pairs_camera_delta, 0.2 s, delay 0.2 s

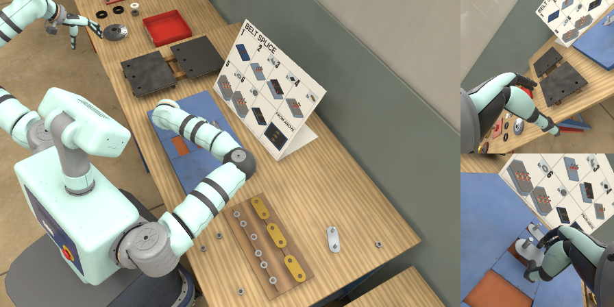R -111 -64 1233, 0 56 83, 90 -36 25, 18, tips 13 18 91, 15 59 92, 5 38 54. L -488 -384 1197, 0 56 83, -80 50 -34, 81, tips 13 10 103, 18 -89 104, 3 -90 105. Base. Camera 1887, 0 -55 -83

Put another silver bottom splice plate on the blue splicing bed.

R: position x=+1 y=+8 z=+10 rotation rx=+0.0 ry=+0.2 rz=+0.3 grip=-15 thumb thumb_x=+0 thumb_y=+1 thumb_z=-1 index index_x=+0 index_y=-4 index_z=-2 middle middle_x=+0 middle_y=-1 middle_z=+1 | L: position x=+0 y=+0 z=+0 | base forward=+0 left=+0 turn_left=+0.0
